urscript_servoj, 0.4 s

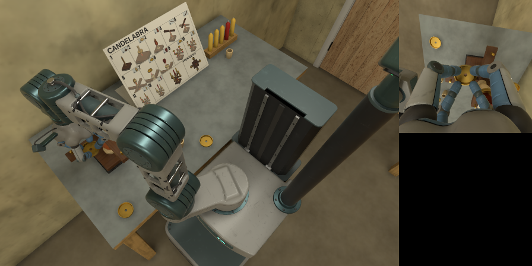R joints 25 49 -3 107 2 77 51, 294 -365 226, -1 1 -100, -60 -80 0, 33, tips 0 -26 156, 26 0 156, 0 26 156, -26 0 155. Torso joints 596. Base. Camera 330 137 938, -37 -36 -86, -71 71 1
servoj([0.4284, 0.8523, -0.0481, 1.8601, 0.0407, 1.3379, 0.8930])
rq_move(203)
set_thumb([0.000, -0.026, 0.156])
set_index([0.026, 0.000, 0.156])
set_middle([0.000, 0.026, 0.156])
set_ring([-0.026, 0.000, 0.155])
set_torso([0.596])
set_base([0.000, 0.000, 0.0000])

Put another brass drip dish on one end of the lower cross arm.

servoj([0.4908, 0.7204, 0.2189, 1.6395, -0.0024, 1.2811, 0.8692])
rq_move(227)
set_thumb([0.000, -0.020, 0.154])
set_index([0.017, 0.000, 0.152])
set_middle([0.000, 0.016, 0.152])
set_ring([-0.017, 0.000, 0.151])
set_base([0.000, 0.000, -0.0003])
